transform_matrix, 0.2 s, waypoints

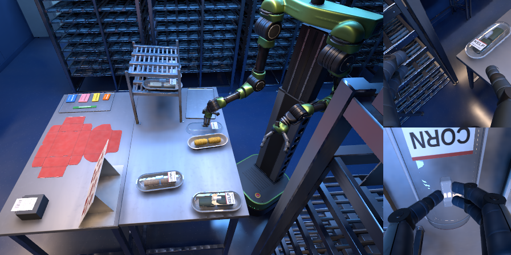R 415 -340 53, 20 -5 -98, 47 88 5, 10, tips 0 -13 145, 12 13 146, -12 14 146. L 380 248 324, 73 46 -51, 32 -88 -34, 116, tips 0 68 146, 12 -66 147, -12 -66 147. Base. Camera 1218 717 1289, -39 -61 -69, -84 54 0
right matrix: -0.860 0.470 0.200 0.415 0.470 0.881 -0.048 -0.340 -0.199 0.053 -0.979 0.053; gripper: 0.010; thumb: 0.000 -0.013 0.145; index: 0.012 0.013 0.146; middle: -0.012 0.014 0.146
left matrix: 0.604 0.317 0.731 0.380 -0.090 -0.884 0.458 0.248 0.792 -0.342 -0.506 0.324; gripper: 0.116; thumb: 0.000 0.068 0.146; index: 0.012 -0.066 0.147; middle: -0.012 -0.066 0.147
base: 0.000 0.000 0.000

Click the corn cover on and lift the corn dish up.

right matrix: -0.859 0.470 0.202 0.417 0.470 0.881 -0.050 -0.338 -0.202 0.052 -0.978 0.096; gripper: 0.000; thumb: 0.000 0.014 0.131; index: 0.012 -0.009 0.136; middle: -0.012 -0.007 0.137
left thumb: 0.000 0.067 0.146; index: 0.012 -0.066 0.146
